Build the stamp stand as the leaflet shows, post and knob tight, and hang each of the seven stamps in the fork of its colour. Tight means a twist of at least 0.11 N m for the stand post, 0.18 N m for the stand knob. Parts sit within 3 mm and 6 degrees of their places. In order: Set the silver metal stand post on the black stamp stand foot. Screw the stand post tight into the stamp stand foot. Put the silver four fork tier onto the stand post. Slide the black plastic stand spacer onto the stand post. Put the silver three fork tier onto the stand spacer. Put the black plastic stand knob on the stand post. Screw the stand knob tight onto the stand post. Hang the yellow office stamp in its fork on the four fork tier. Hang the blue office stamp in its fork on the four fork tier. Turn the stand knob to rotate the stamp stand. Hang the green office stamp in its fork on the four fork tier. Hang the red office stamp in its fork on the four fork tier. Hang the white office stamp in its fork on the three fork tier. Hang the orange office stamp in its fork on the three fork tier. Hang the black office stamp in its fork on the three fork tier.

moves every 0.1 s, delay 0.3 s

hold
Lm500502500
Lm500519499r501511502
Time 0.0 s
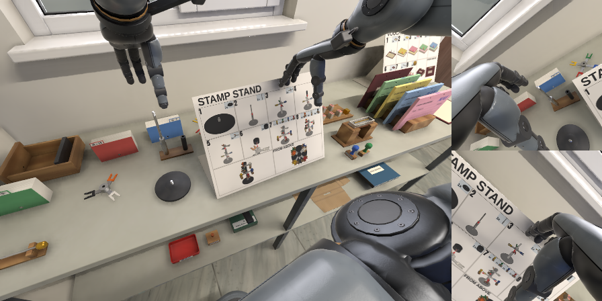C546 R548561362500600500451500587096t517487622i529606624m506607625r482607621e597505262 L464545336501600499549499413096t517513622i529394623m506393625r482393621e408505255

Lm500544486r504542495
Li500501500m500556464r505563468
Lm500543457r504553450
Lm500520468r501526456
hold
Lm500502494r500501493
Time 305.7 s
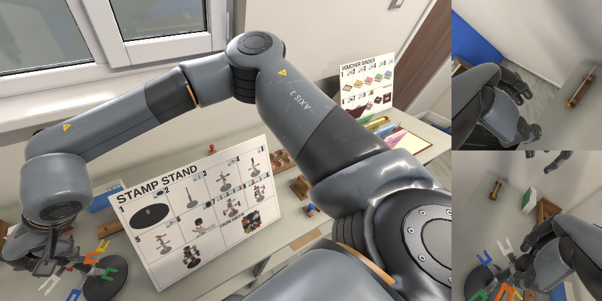C546 R415605276500600499401500483031t517523623i526571624m506570624r487540567e511533328 L361590245500600501493499600042t516482623i526424624m506424624r487460567e380525190

Ri500496500m500496500
Ri500496500m500501500
Ri500496500m500501500
Ri500496500
Rt500503500i500499500m500498500e498489496
Rt500508499i500498499m500496499r500500498e496478492
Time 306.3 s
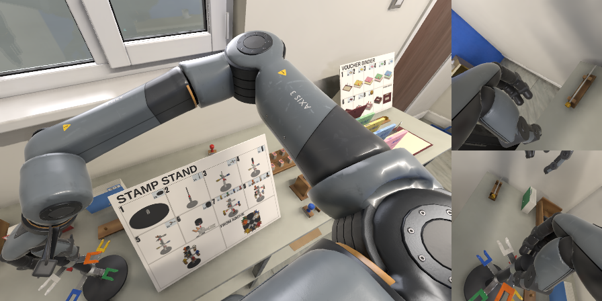C546 R415605276500600499401500483026t517522623i525564624m506566625r487540567e511533328 L361590245500600501493499600042t516482623i526424624m506424624r487460567e380525190

R501500500r500500497e496475490
Rt500508499i500496499m500495499e496476489
R500500500500503500500t501509498i500495498m500494498r500500497e495478489
R500501500500509500500t501511498i500494499r500500497
R500501500500517500500
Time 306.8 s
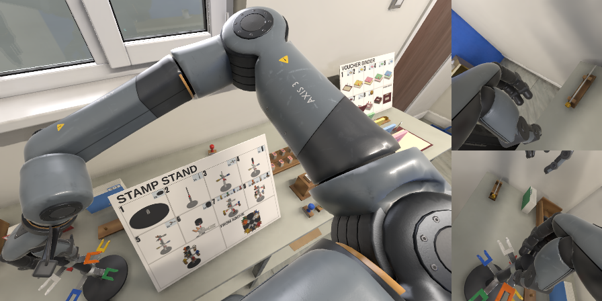C546 R415605276500600499401500483023t517524623i525563624m506566625r487540565e510526325 L361590245500600501493499600042t516482623i526424624m506424624r487460567e380525190

R500500500500527500500r500500497
R500500500500533499500t502512497i500494498m500494498
R500501500501534499500t502513497i499493498m500492498r500500497
R500501500501534500500t502515496m500492497
R501500500501535500500i499493498r500501498
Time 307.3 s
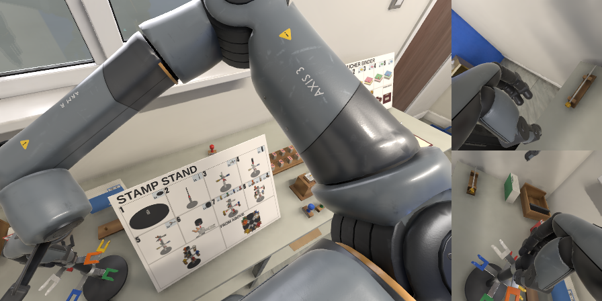C546 R415605276500600499401500515022t516525624i525562625m506565624r487540560e505513316 L361591245500600501493499600042t516482623i526424624m506424624r487460567e380525190

R501501500500535499500
R501501499500534499500r500501499
R501500499500534499500
R501501499500535499500m500491497r500501499e481515487
R501501499500534499500e481528498
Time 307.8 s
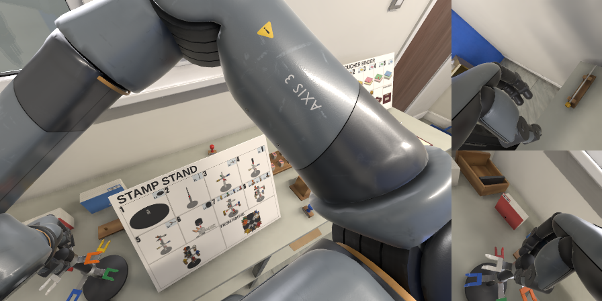C546 R415605276500600499431501572021t517526623i525562625m506565625r487541558e494508303 L361591245500600501493499600042t516482623i526424624m506424624r487460567e380525190

R501500499500534499500e482535504
R501501499500534499500e483534500
R501501498500535500500e484536499
R501500497500535500500e486540500
R501501498499534499500e488542499
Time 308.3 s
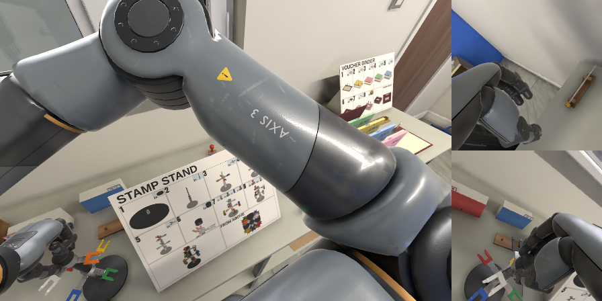C546 R415605277500600500489500599021t517526623i525562625m506565625r487542557e484517298 L361590245500600501493499600042t516482623i526424624m506424624r487460567e381525189

R501501499499531499500e490539497
R501501498499525499500e493531496
R501501498499517500500
R501501497499508500500
hold
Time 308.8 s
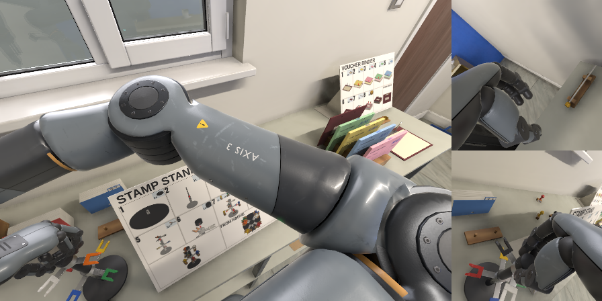C546 R415605277500600500549500587021t517526623i525562625m506565625r487542557e477538297 L361590245500600501493499600042t516482623i526424624m506424624r487460567e380525189

hold
hold
R500500500500500500500
hold
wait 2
Rt502510498i500494498m500494498
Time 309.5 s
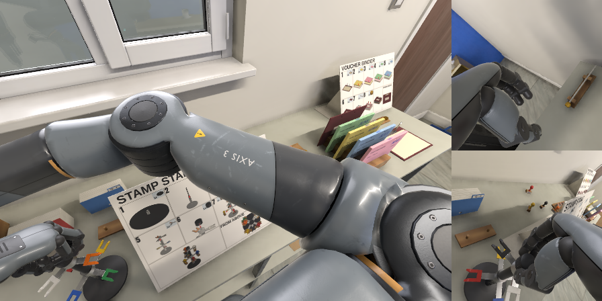C546 R415605277500600501558499581021t517526623i525562625m506565625r487542557e476542296 L361591245500600501493499600042t516482623i526424624m506424624r487460567e380525189

Rt500503499i500498499m500498499
Rt500499500i500501500m500501500
Rt500498500i500501500m500501500
Rt500498500i500501500m500502500
Rt500497500i500502500m500502500
Rt500494500i501508500m500506500r500499502
Rt500493500i501512499m500509499r500499505
Rt500495500i501512499m500507499r500500506
Ri500505500m500503500r500499506
Ri500500501r500499505
